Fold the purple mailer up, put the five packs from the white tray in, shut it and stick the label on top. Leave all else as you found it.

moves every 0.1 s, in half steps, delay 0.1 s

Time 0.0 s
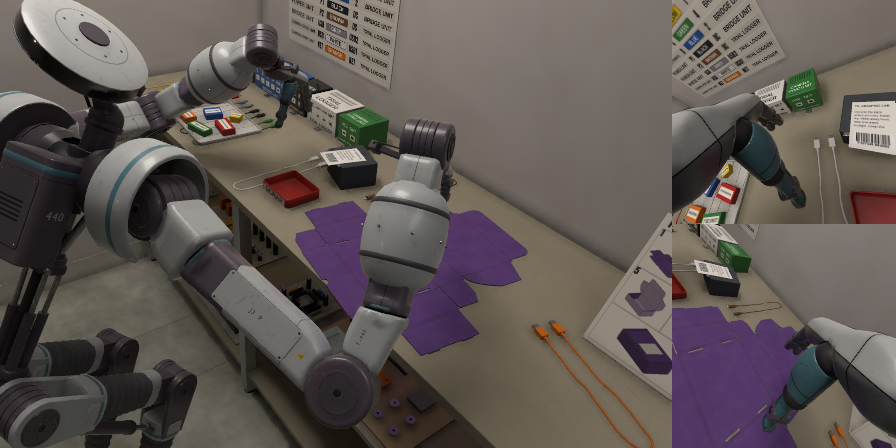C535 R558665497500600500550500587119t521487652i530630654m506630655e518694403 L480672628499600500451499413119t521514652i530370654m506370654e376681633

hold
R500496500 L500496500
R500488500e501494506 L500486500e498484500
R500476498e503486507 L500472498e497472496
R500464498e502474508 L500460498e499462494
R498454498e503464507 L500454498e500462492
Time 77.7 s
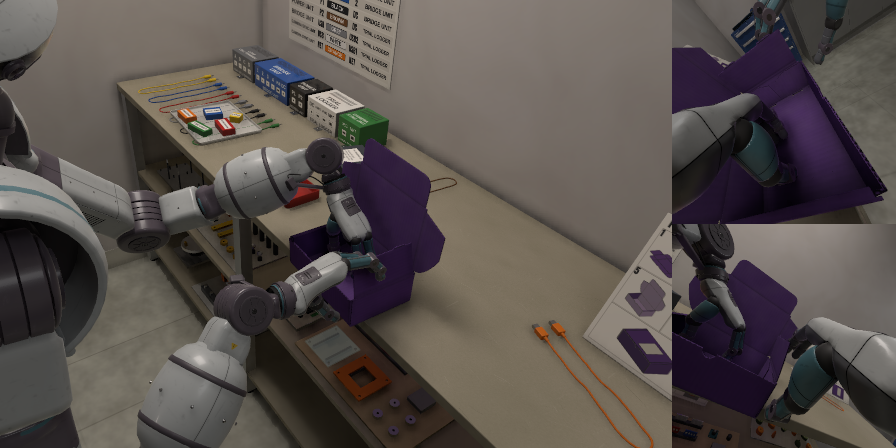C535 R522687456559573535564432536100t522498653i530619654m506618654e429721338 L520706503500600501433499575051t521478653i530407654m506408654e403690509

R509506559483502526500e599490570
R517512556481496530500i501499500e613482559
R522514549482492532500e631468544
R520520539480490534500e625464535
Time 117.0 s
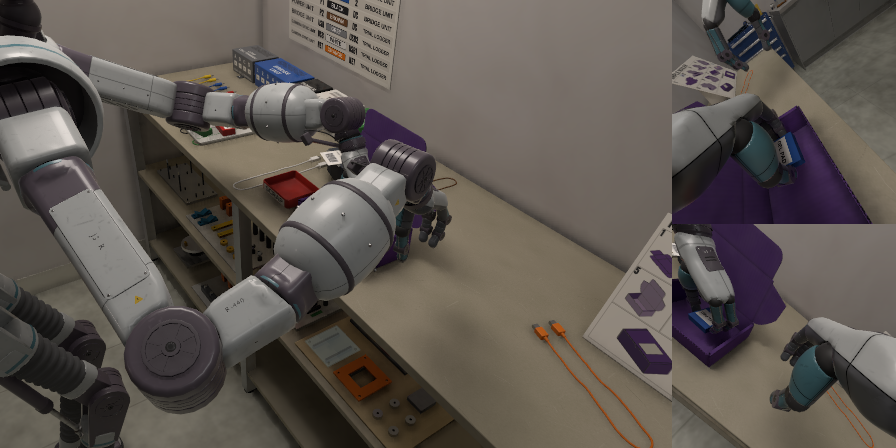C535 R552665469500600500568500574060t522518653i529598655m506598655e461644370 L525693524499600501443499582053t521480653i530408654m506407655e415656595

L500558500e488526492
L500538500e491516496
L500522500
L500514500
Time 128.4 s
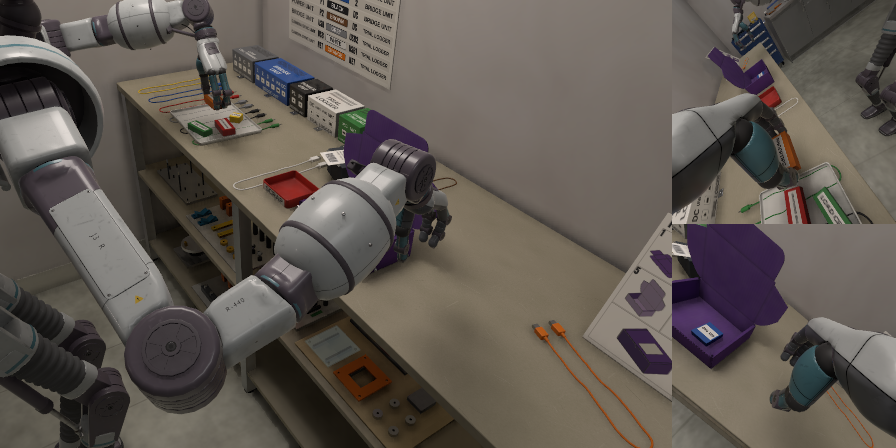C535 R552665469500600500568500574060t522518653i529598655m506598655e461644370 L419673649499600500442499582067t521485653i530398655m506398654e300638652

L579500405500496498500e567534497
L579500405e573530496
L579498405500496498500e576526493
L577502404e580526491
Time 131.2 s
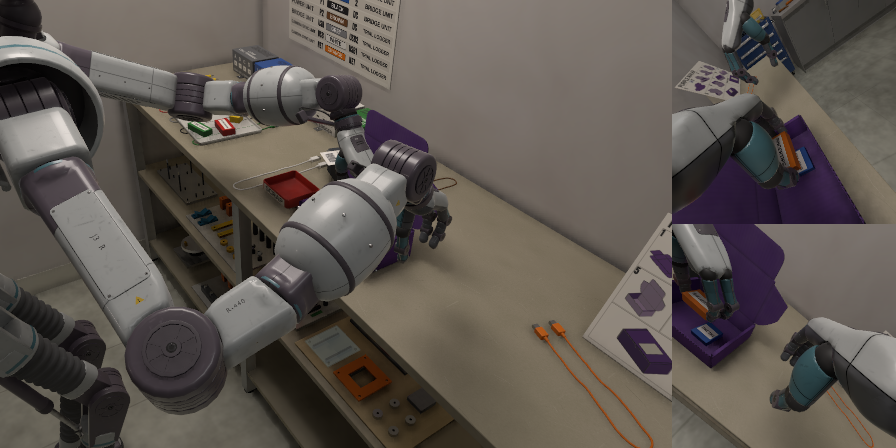C535 R552666469500600500568500574060t522518653i529598655m506598655e461644370 L523680524499600500442499582067t521485653i530398655m506398654e415651599

hold
hold
hold
L500502500
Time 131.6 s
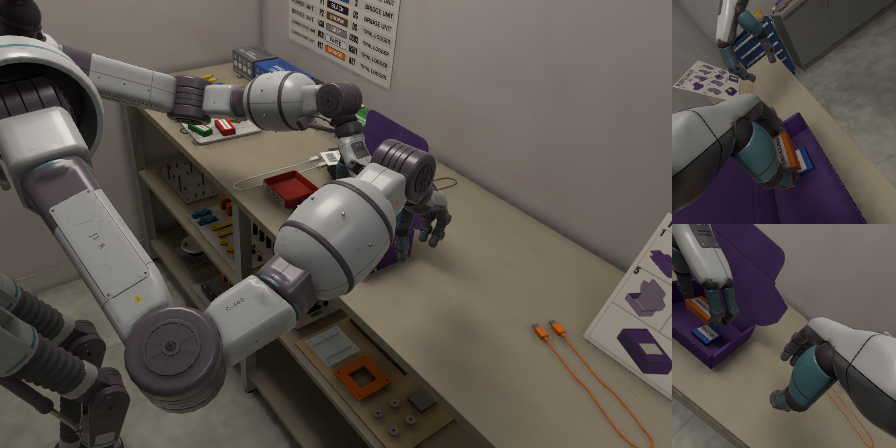C535 R552665469500600500568500574060t522518653i529598655m506598655e461644370 L523682524500600500442500582067t521485653i530398655m506398654e415653598

hold
hold
L500500502
hold
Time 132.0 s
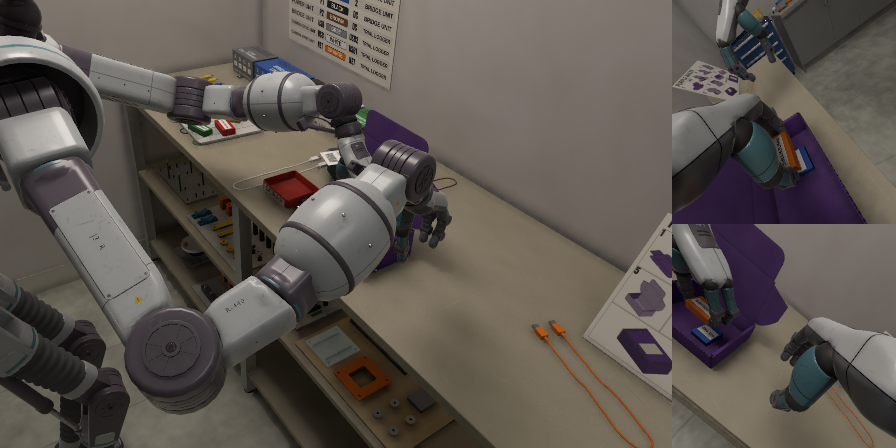C535 R552665469500600500568500574060t522518653i529598655m506598655e461644370 L523683524500600500442500582067t521485653i530398655m506398654e415653598

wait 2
L505518495
L508536490500498500500
L506560491
L503566495
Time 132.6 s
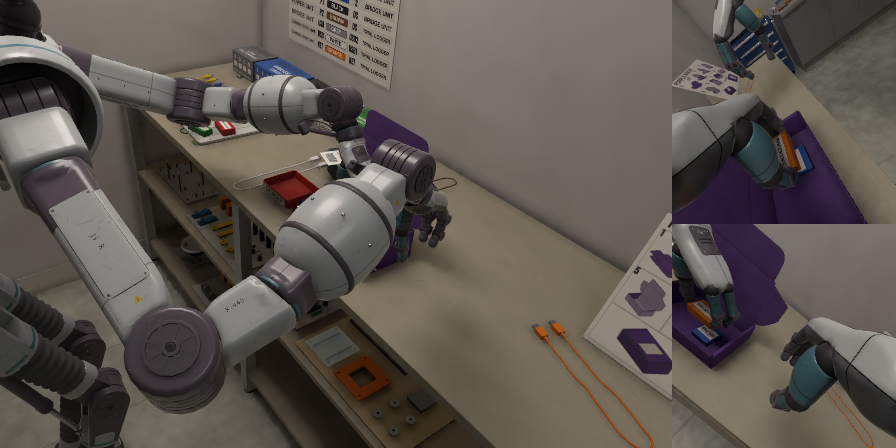C535 R552665469500600500568500574060t522518653i529598655m506598655e461644370 L524686523499600500442500581067t521485653i530398655m506398654e415655597

L500564500
L500546500
L500530500
L500522500
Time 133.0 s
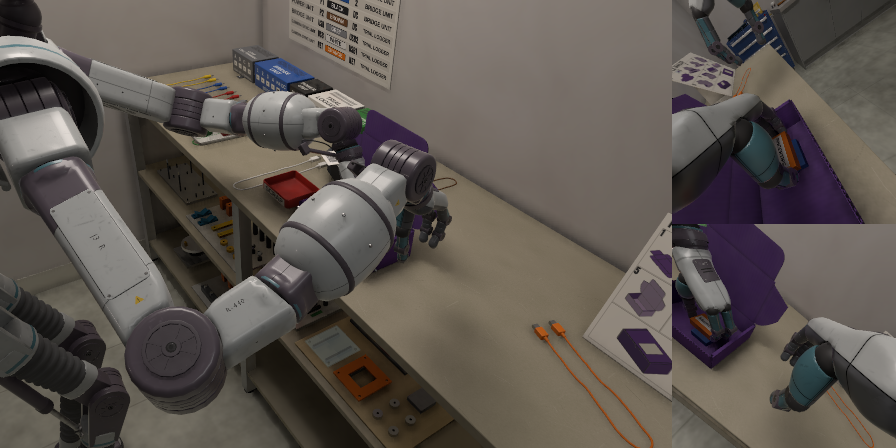C535 R552665469500600500568500574060t522518653i529598655m506598655e461644370 L524698523499600500442500581067t521485653i530398655m506398654e413660594

hold
hold
L500500500
hold
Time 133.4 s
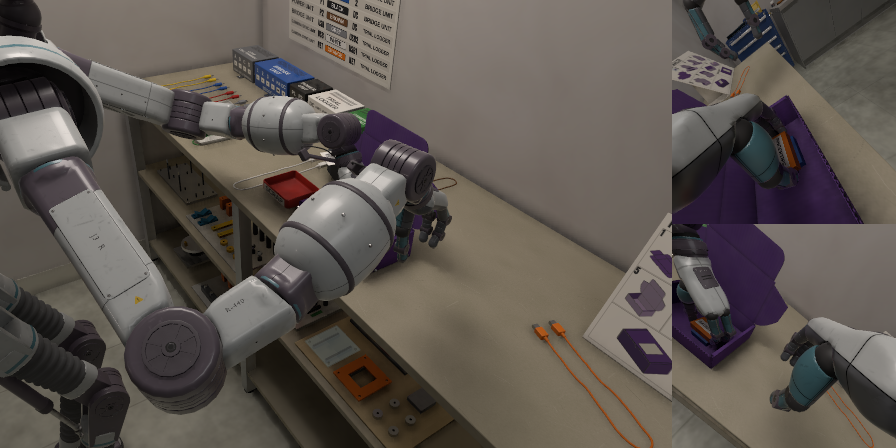C535 R552665469500600500568500574060t522518653i529598655m506598655e461644370 L524701522500600500442500581067t521485653i530398655m506398654e412662594

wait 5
Lt500491500i500506500m500503500
Lt500501500i500501500m500501500
Li500499500m500499500
L500500498
Lt501500500i500499500m500499500
L500500500t500501500i500499500m500498500
Lt500505500i500495500m500495500
Lt500507500i500494500m500494500
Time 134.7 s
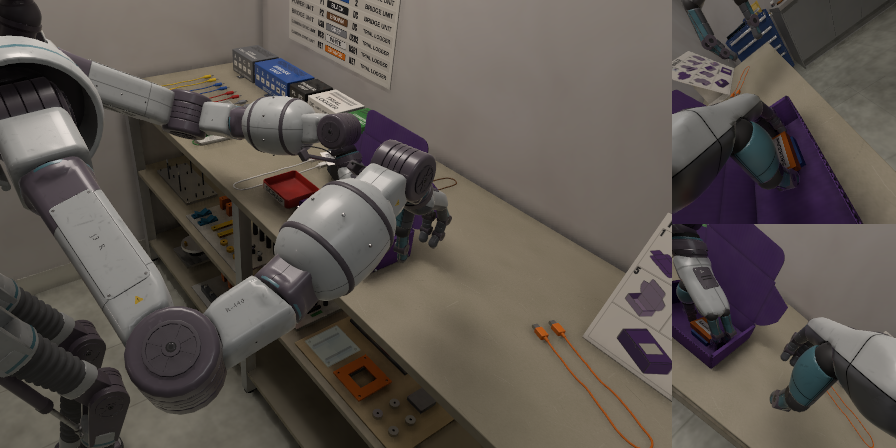C535 R552665469500600500568500574060t522518653i529598655m506598655e461644370 L524701522500600500442500581071t521488653i530397655m506396654e412662594

Lt500505500m500496500
Lt500502500i500498500m500499500
L500496500
L500488500
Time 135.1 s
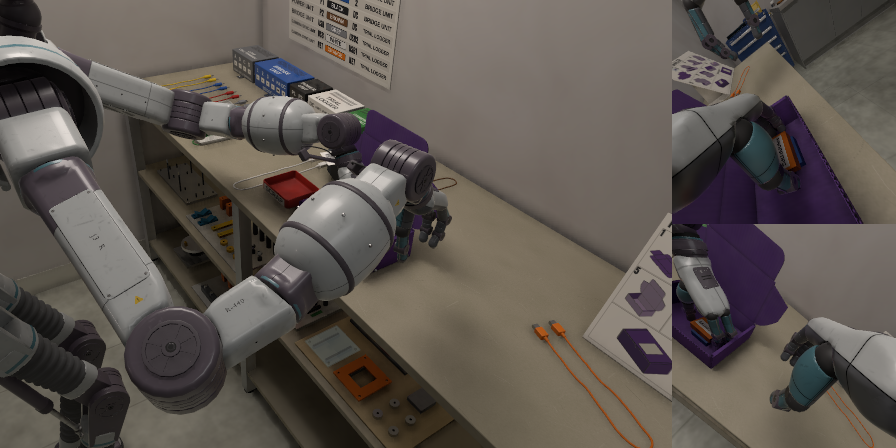C535 R552665469500600500568500574060t522518653i529598655m506598655e461644370 L524701522500600500442500581082t521493653i530391655m506391654e412662594

L500464500e508478509
L500430500e513464514
L492406510e511458524
L477404527500498500500e497464537
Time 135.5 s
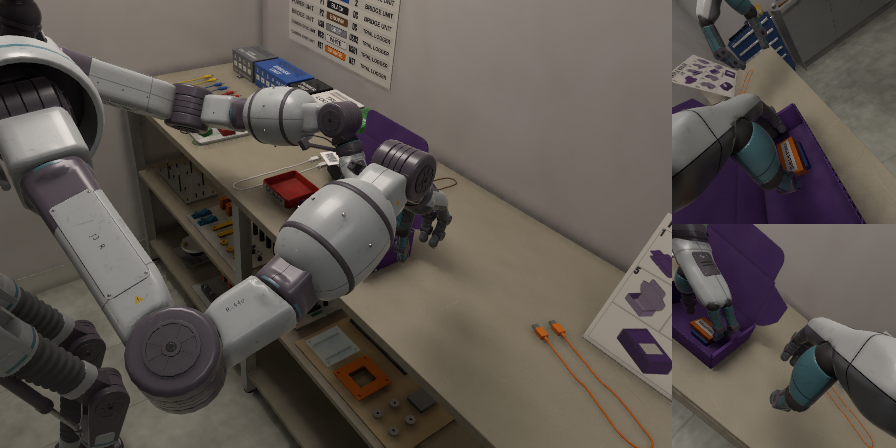C535 R552665469500600500568500574060t522518653i529598655m506598655e461644370 L524691523500600500442500581082t521493653i530391655m506391654e414658596

L457422553500496500500e475478558
L440450579500494500500e449494575
L427478594498494502500e430510583
L423486598498494502500e422512582
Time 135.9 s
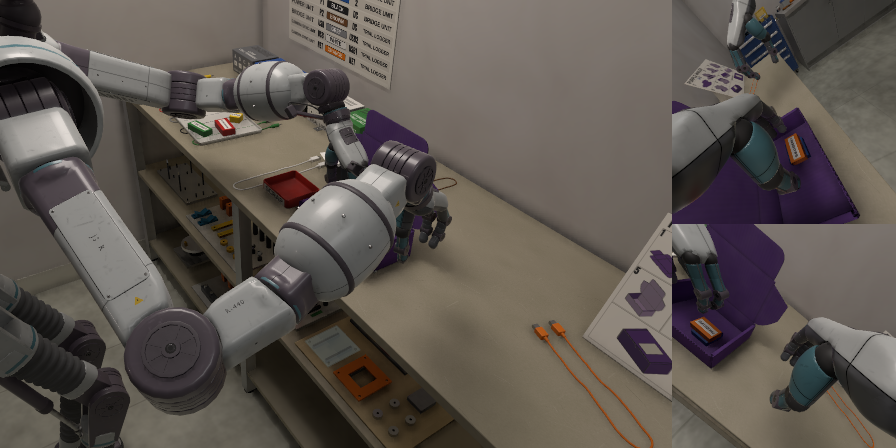C535 R552666469500600500568500574060t522518653i529598655m506598655e461644370 L515677534501600501439500579082t521493653i530391655m506391654e409653606

L423488596498492502500e419508577
L423488596500492502500
L423490598500492502500
L426492602500492502500
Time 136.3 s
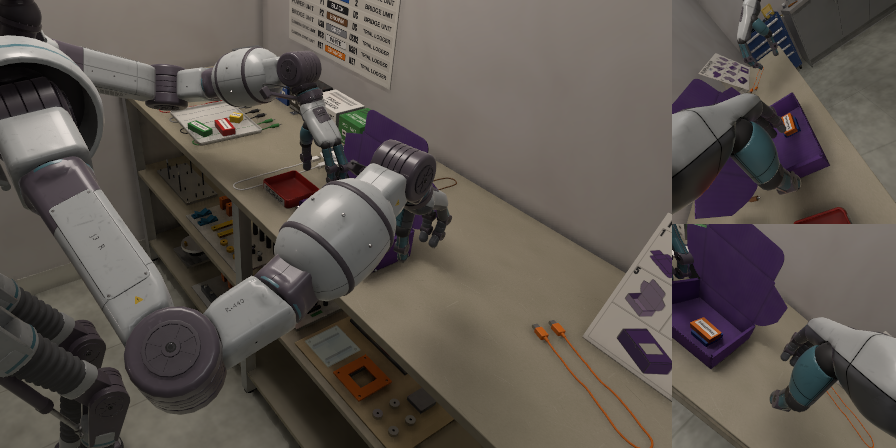C535 R552665469500600500568499574060t522518653i529598655m506598655e461644370 L500674553501600500435500576082t521493653i530391655m506391654e393655622

L431494605500490502500
L435498608499488504500
L440500609499488504500
L444500611500486502500e411488548
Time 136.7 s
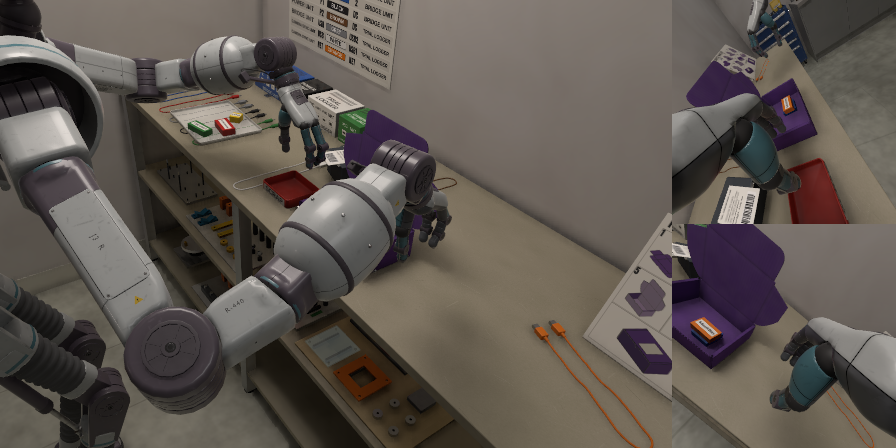C535 R552665469500600500568500574060t522518653i529598655m506598655e461644370 L486673574500600500430500571082t521493653i530391655m506391654e374656634

L444502611500486502500e409486546
L442502611500486502500
L444502611500486502500
L444500611500486500500
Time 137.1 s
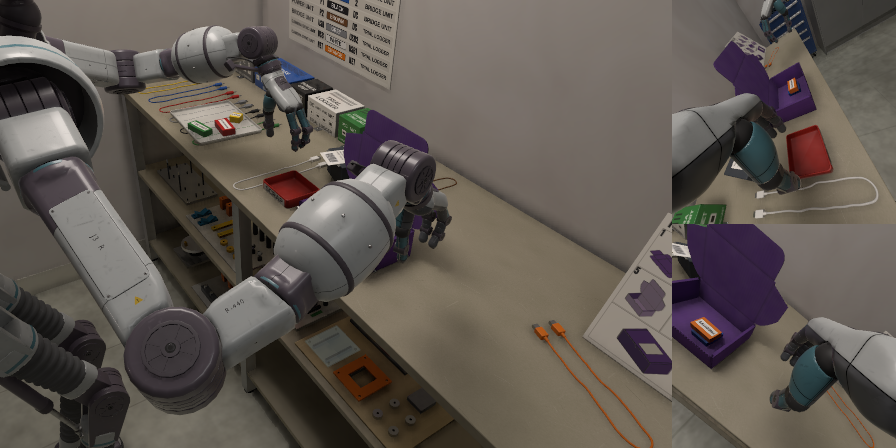C535 R552666469500600500568500574060t522518653i529598655m506598655e461644370 L474673596500600500423500564082t521493653i530391655m506391654e356654643

L444502611500484500500
L444500611500484502500
L446500610500486502500
L446500610500486502500e424474519
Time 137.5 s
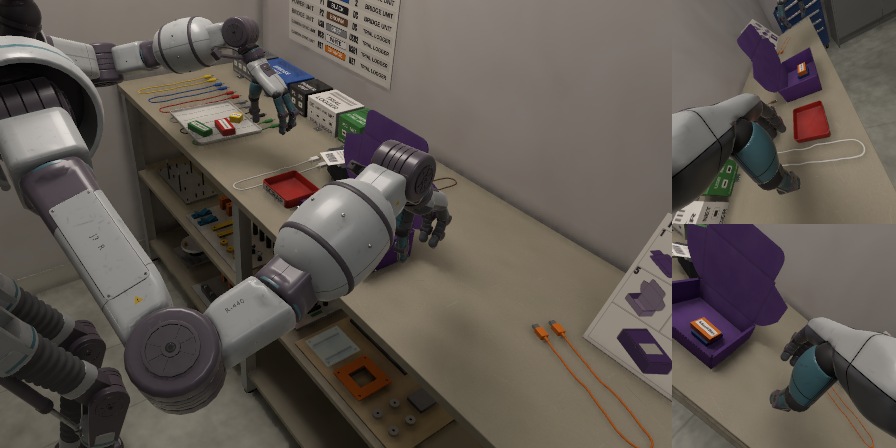C535 R552665469500600500568500574060t522518653i529598655m506598655e461644370 L463673618500600500417500555082t521493653i530391655m506391654e339651648

L444502611500486500500e424472517
L444500611502486500500
L444502611500486502500
L444500611500486502500
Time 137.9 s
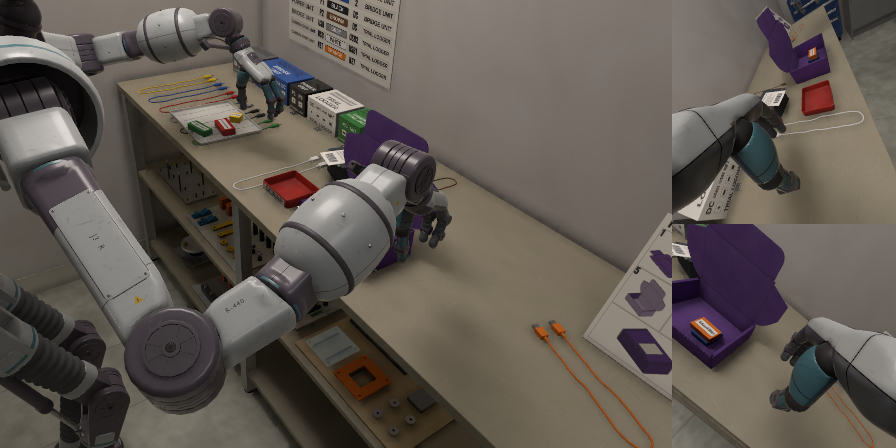C535 R552665469500600500568500574060t522518653i529598655m506598655e461644370 L451673640500600500412500547082t521493653i530391655m506391654e323647651

L444502611500484502500
L444502609502484500500
L444500611502486500500
L444500611500486500500e458474504
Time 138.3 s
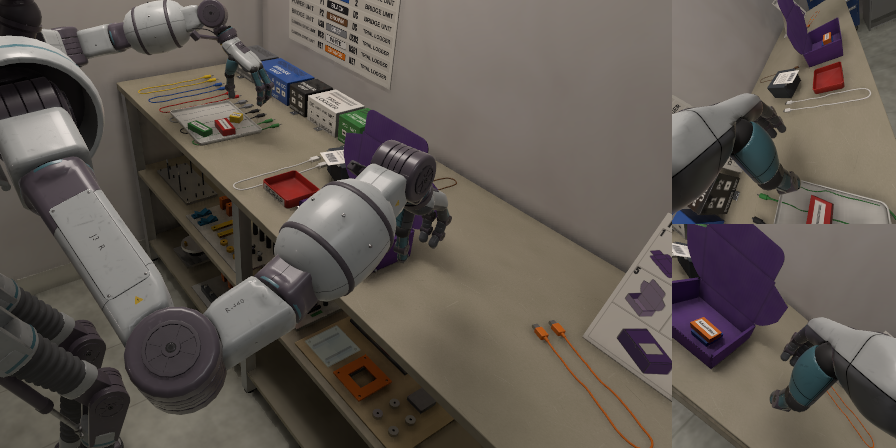C535 R552666469500600500568500574060t522518653i529598655m506598655e461644370 L440673662500600500407500538082t521493653i530391655m506391654e312643652

L446506608500486502500
L447516606502486502500
L453540593502488500500
L463568574500490500500
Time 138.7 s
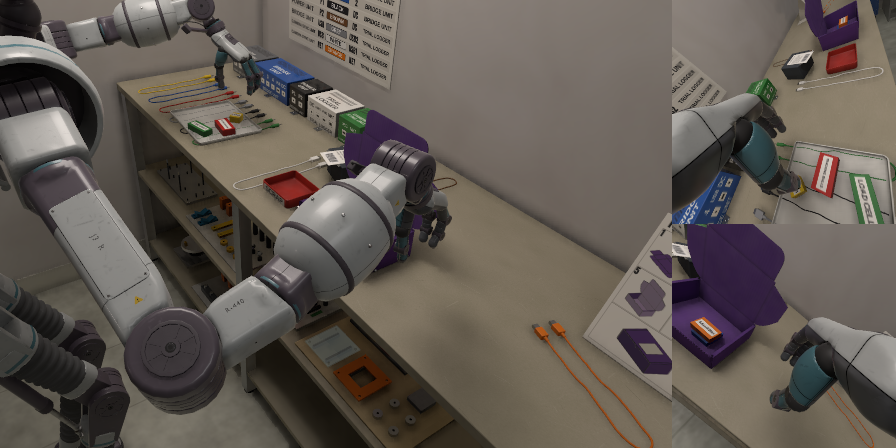C535 R552665469500600500568500574060t522518653i529598655m506598655e461644370 L429675683500600500404500529082t521493653i530391655m506391654e304639652

L477580547500492502500
L490574522
L497550507
L500524500
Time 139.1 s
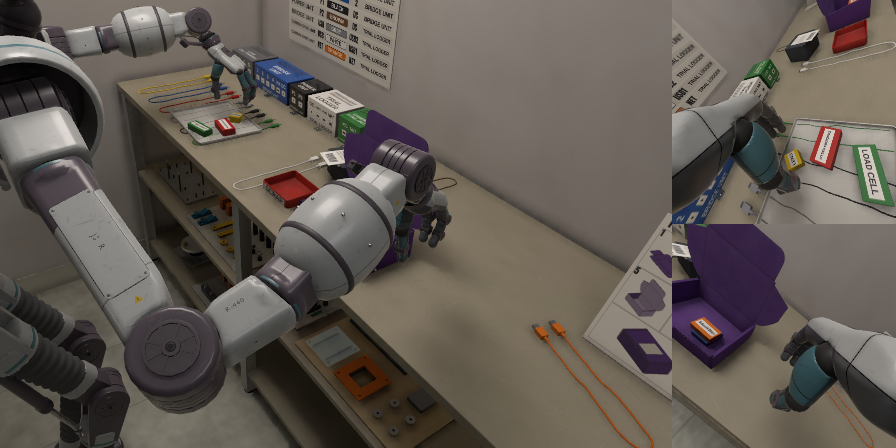C535 R552665469500600500568500574060t522518653i529598655m506598655e461644370 L424690692499600499403499525082t521493653i530391655m506391654e302642651

hold
L500500498
hold
Lt500499500i500501500m500502500
L502506500500502500500t500495500i500505500m500505500
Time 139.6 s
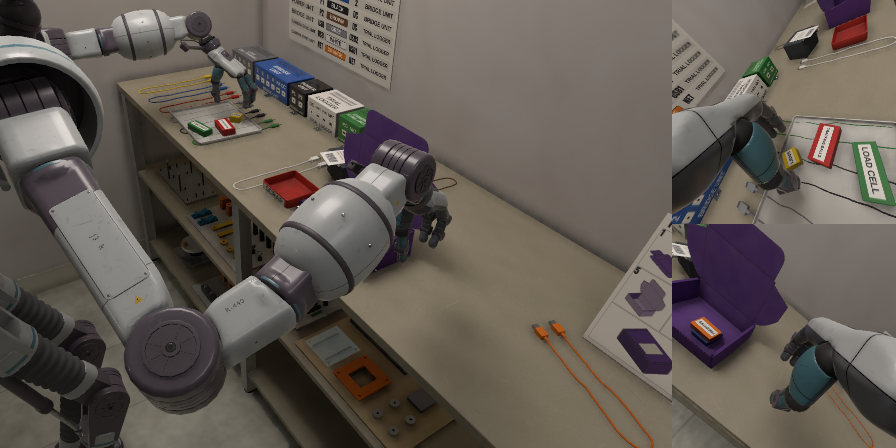C535 R552665469500600500568500574060t522518653i529598655m506598655e461644370 L424691692499600500403499525082t521493653i530391655m506391654e302643650

L502514502500506500500t500492500i500508500m500508500
L502528502500512500500t500489500i500511500m500510500e512506500
L503538504500514500500t500490500i500511500m500511500
L503542504500512500500t500490500i500505500m500505500
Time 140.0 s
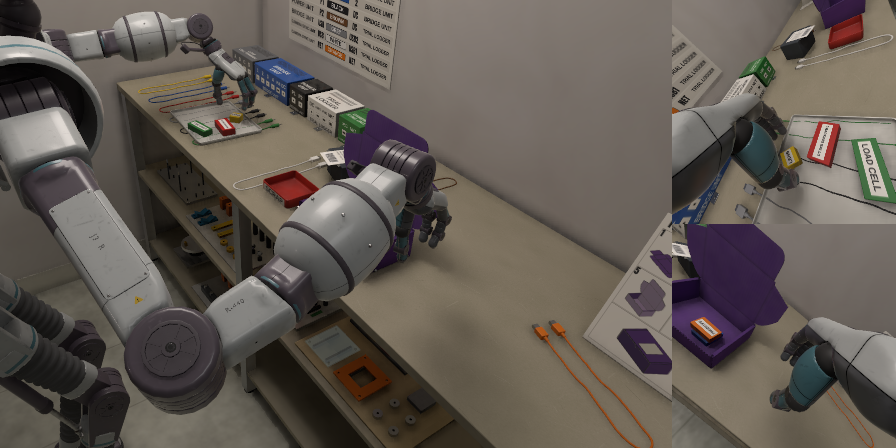C535 R552665469500600500568500574060t522518653i529598655m506598655e461644370 L425694692499600500404499529067t521486653i530399655m506399654e303644650

L500544502500510500500t500498500i500505500m500505500
L500536500500508500500t500498500i500503500m500503500
L500528500500506500500t500501500i500501500m500501500
L500516502t501493499i500504499m500502500
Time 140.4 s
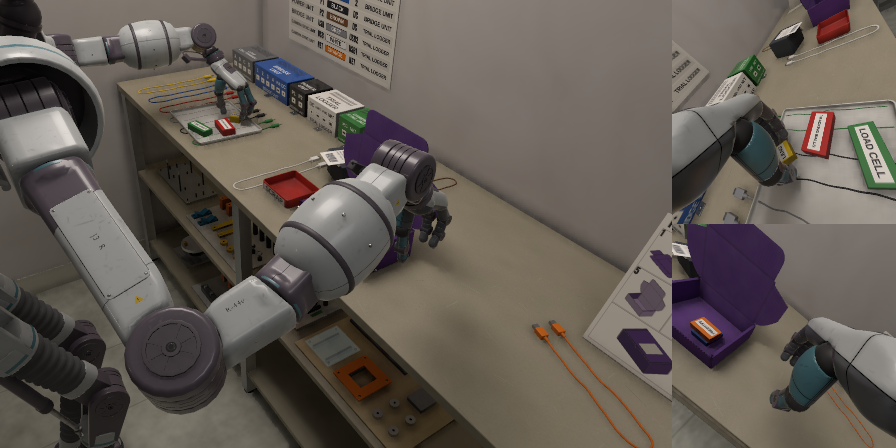C535 R552665469500600500568500574060t522518653i529598655m506598655e461644370 L425702692499600500407500536053t521479654i530406655m506406654e306648650

L500510500t500498500i500501500m500501500
L500504500t500496500i500504500
Lt500501500i500499500
Li500499500
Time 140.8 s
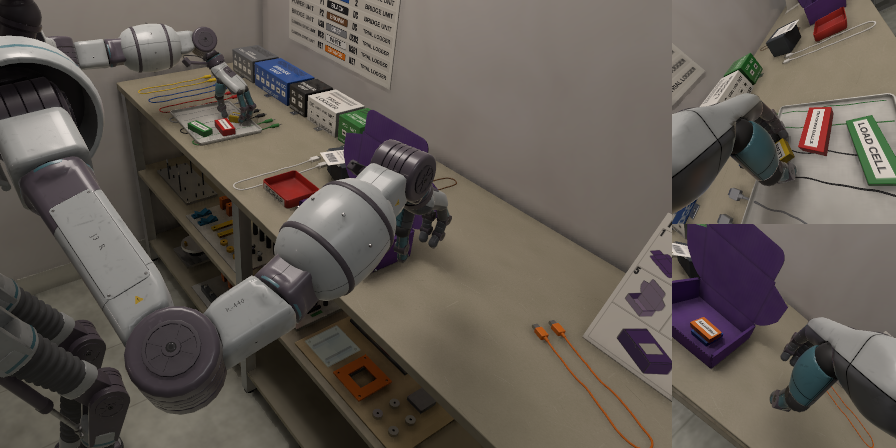C535 R552665469500600500568500574060t522518653i529598655m506598655e461644370 L425705693499600500407500537047t522476653i530409655m506408654e307649649

Lt500501500
hold
Lt500497500i500503500m500503500
Lt500495500i500505500m500505500
Lt500495500
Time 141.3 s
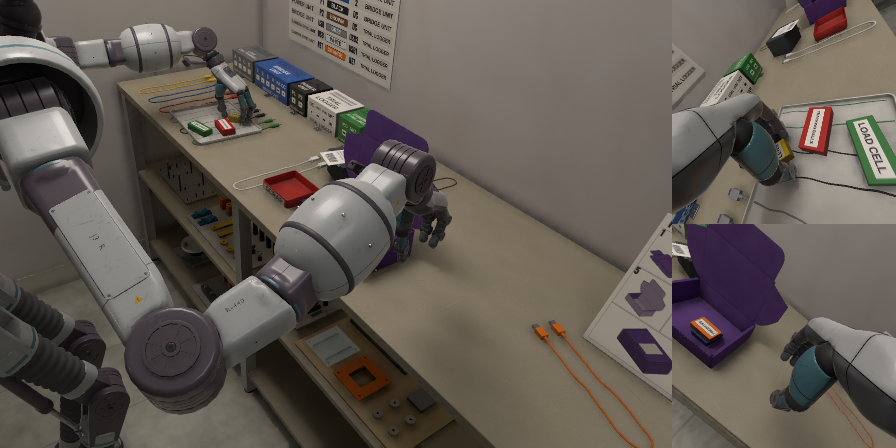C535 R552665469500600500568500574060t522518653i529598655m506598655e461644370 L425705693499600500407500537045t522475653i530409654m506409654e307649649

Lt500496500i500505500m500505500
Lt500496500i500505500m500505500
Lt500496500i500505500
Lt500496500i500505500m500505500
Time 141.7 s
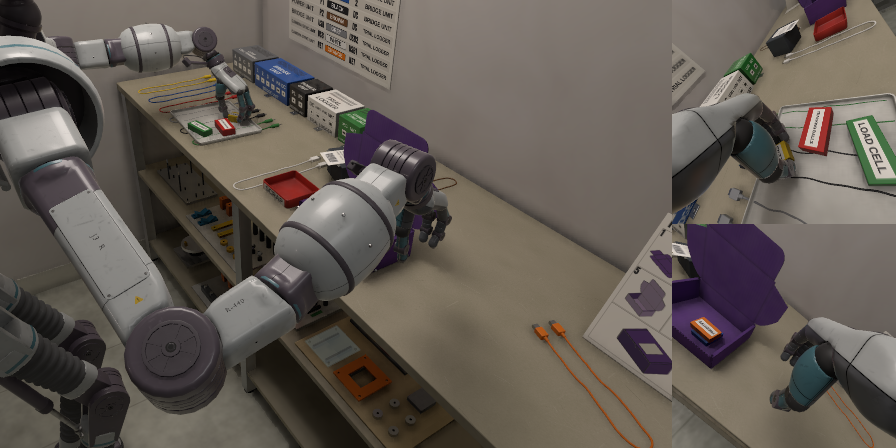C535 R552665469500600500568500574060t522518653i529598655m506598655e461644370 L425705693499600500407500537034t522470653i530415655m506415654e307649649

Lt500499500i500501500m500499500
Lt500493498i500504499m500501499
Lt501486497i500508498m500503499
Lt501482495i499511497m500506498
Lt501484496
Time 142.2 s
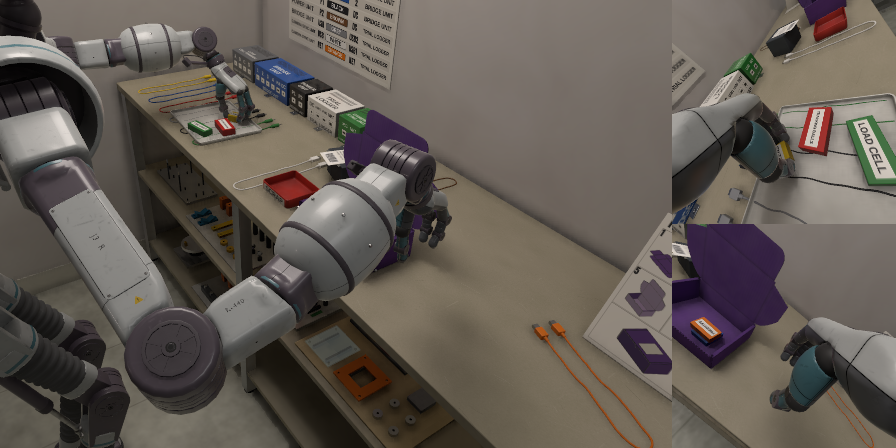C535 R552665469500600500568500574060t522518653i529598655m506598655e461644370 L425705693499600500407500537032t522468653i530416655m506416654e307649649

Lt501483496i499512497m500507498
hold
hold
L500490500i500512497
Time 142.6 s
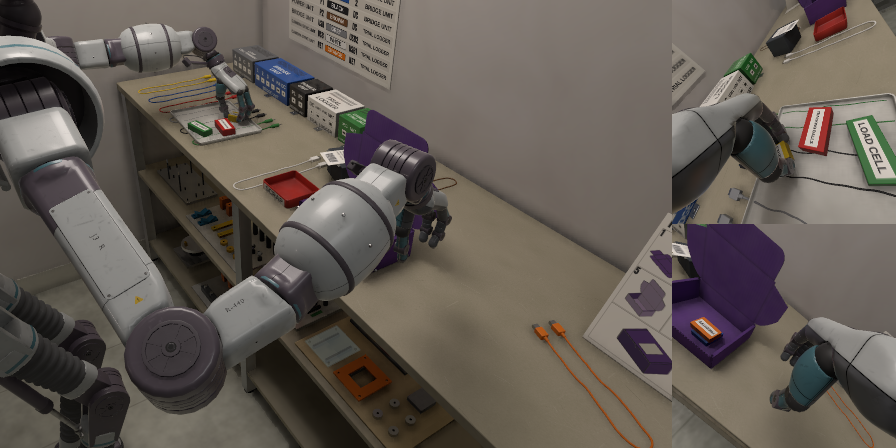C535 R552665469500600500568500574060t522518653i529598655m506598655e461644370 L425705693499600500407500537030t522468653i529417655m505417654e307649649

L500478500
L500448500
L500424498
L503398493500502500500
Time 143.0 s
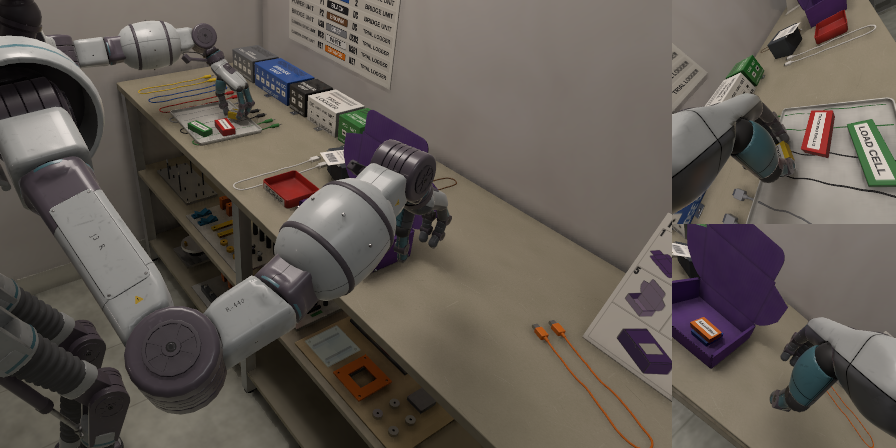C535 R552665469500600500568500574060t522518653i529598655m506598655e461644370 L425700693499600500407500537030t522468653i530417655m505417654e307647650

L507392484500502500500e501460514
L523398459500504500500
L534418434500508500500
L547452407498510500500
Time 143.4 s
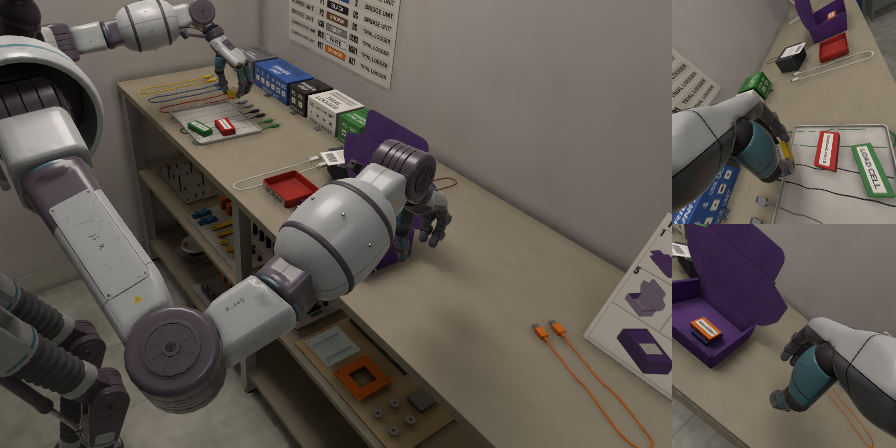C535 R552665469500600500568500574060t522518653i529598655m506598655e461644370 L427680689500600500408500538030t522468653i530417655m505417654e306640652

L551478396498510500500
L556496389498512500500e530514498
L556498391500512500500e535514499
L556496391500512498500t499486497i500504499m501511497e540516498
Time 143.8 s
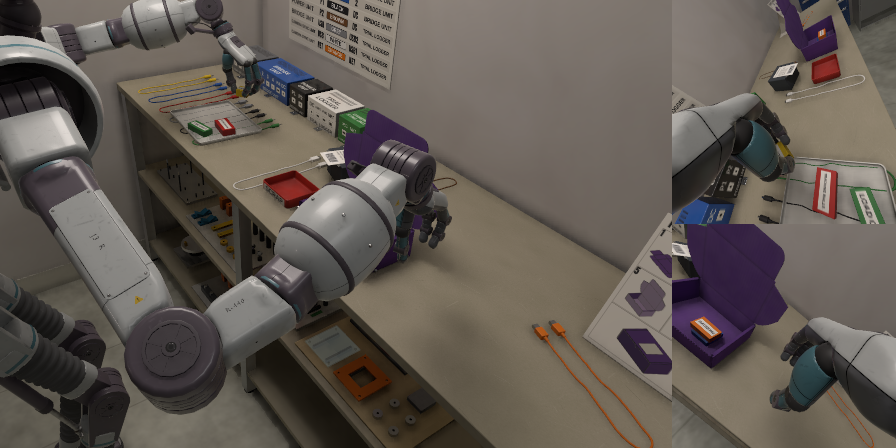C535 R552666469500600500568500574060t522518653i529598655m506598655e461644370 L437674669499600500411499545023t523464652i530424653m505416655e311641652

L554500390500512500500e546522495
L554498390498512500500m501513496e550520494
L556500387498510500500e555520491
L556500389498510498500t498488497i500503500m501513496e559522491
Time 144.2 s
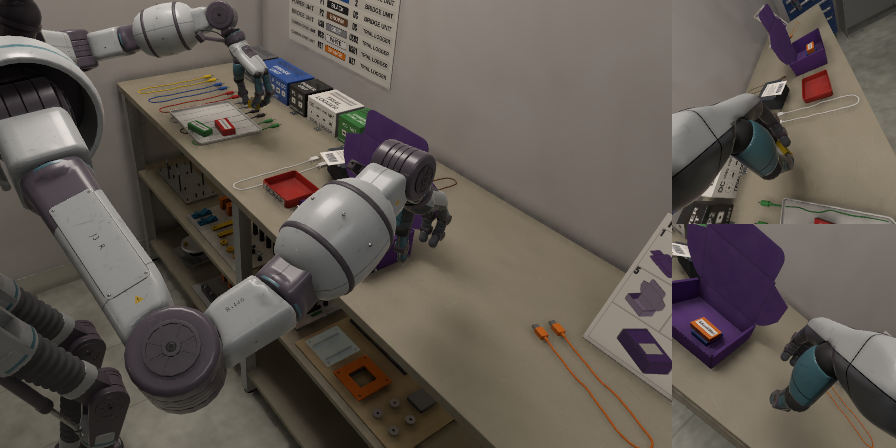C535 R552665469500600500568500574060t522518653i529598655m506598655e461644370 L448673648499600501415499552018t523461652i530427652m505417655e320645652

L556500389500512498500e563522488
L554504390500512500500t498487496m501514495e569522487
L556498389500512498500e572518484
L556498389498510498500t498486496m502515495
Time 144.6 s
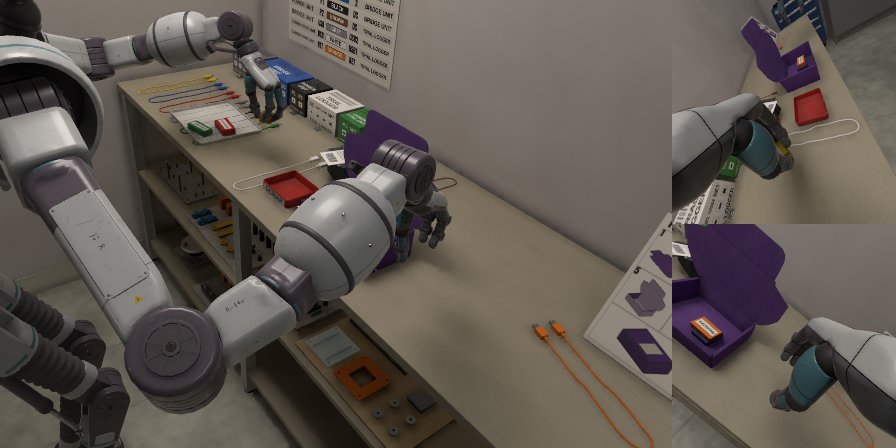C535 R552665469500600500568500574060t522518653i529598655m506598655e461644370 L459673625499600501419499558017t523461653i530429653m505417655e333649650

L556498389498510500500
L554500390500512500500
L554500390500512498500
L554500390500512498500
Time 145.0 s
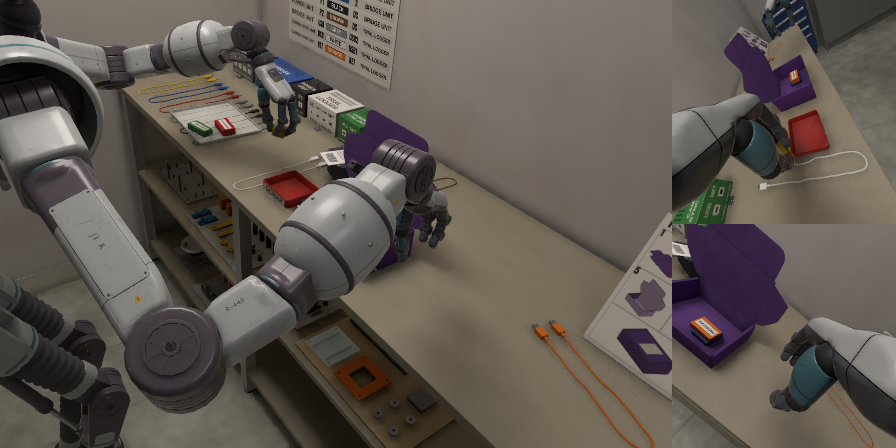C535 R552665469500600500568500574060t522518653i529598655m506598655e461644370 L471673603499600500423499564017t523461653i530429653m506417656e350652645

L556500389500512500500
L556500389500510500500e587504463
L556500389500510498500t497486496m501516493
L554500392500510498500
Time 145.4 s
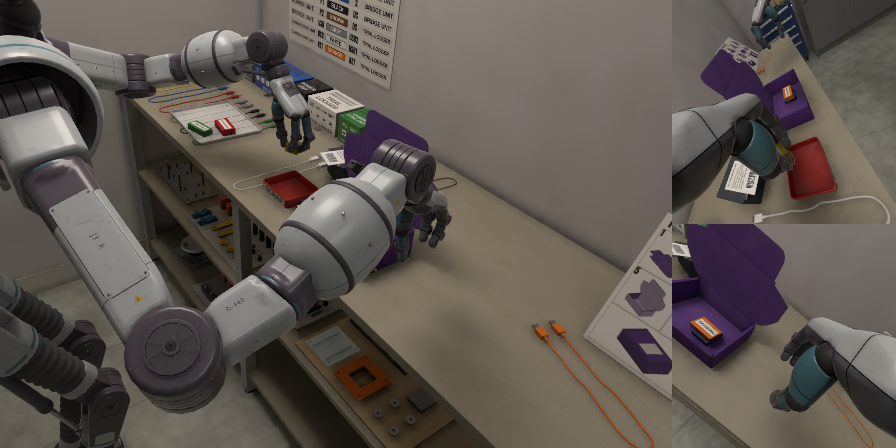C535 R552665469500600500568500574060t522518653i529598655m506598655e461644370 L482673581499600500429499570017t523461653i530429653m506417656e367655638

L553504394500512498500
L554504398500512498500i500499500m500514494
L554508400500510498500
L552510402500510500500
